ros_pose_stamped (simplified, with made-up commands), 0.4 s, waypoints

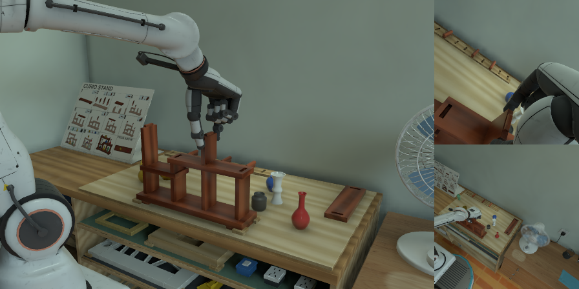R 489 -91 224, 6 2 -100, 100 -1 6, 30, tips 20 32 176, 21 102 178, 9 64 89, -14 61 79, -31 59 73. Base. Camera -297 -606 475, 82 51 -28, 53 -85 0
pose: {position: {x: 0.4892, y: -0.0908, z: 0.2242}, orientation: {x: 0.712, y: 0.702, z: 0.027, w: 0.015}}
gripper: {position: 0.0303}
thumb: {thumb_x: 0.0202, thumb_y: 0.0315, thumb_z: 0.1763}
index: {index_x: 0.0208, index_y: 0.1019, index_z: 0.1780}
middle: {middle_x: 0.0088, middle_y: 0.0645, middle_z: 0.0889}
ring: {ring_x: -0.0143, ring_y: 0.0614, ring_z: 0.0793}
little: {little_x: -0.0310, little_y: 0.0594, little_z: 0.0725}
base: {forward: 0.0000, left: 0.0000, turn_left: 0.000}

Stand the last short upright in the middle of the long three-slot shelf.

pose: {position: {x: 0.4896, y: -0.0906, z: 0.2195}, orientation: {x: 0.712, y: 0.702, z: 0.027, w: 0.016}}
gripper: {position: 0.0151}
thumb: {thumb_x: 0.0225, thumb_y: 0.0645, thumb_z: 0.1673}
index: {index_x: 0.0256, index_y: 0.0681, index_z: 0.1684}
middle: {middle_x: 0.0088, middle_y: 0.0645, middle_z: 0.0888}
ring: {ring_x: -0.0145, ring_y: 0.0619, ring_z: 0.0789}
little: {little_x: -0.0304, little_y: 0.0593, little_z: 0.0726}
base: {forward: 0.0000, left: 0.0002, turn_left: 0.000}
